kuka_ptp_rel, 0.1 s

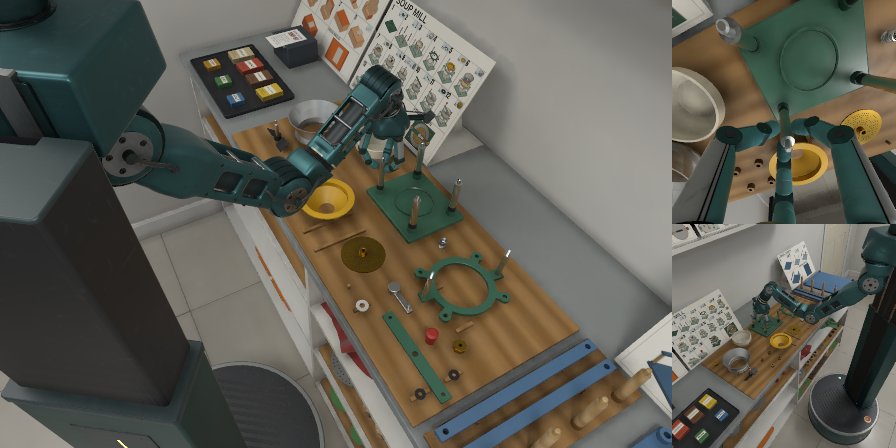R joints 41 38 84 14 -87 159, 493 -338 115, -6 0 -100, -95 29 6, 17, tips 0 -14 152, 16 9 152, -16 9 151. Torso joints 655. Base. Camera -348 -338 864, 65 8 -76, 13 -99 0

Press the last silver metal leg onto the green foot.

GRIP(34.6)
